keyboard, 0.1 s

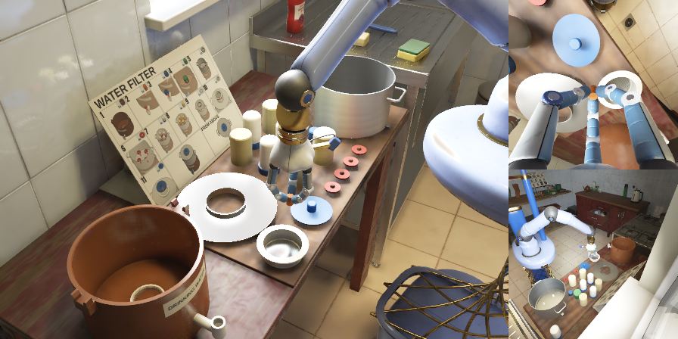R 69 690 787, 0 100 0, -23 0 -97, 11, tips 0 -13 146, 11 7 146, -12 7 147. Base. Camera 805, -1 62 79, 100 1 0

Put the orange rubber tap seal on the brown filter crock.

> x11
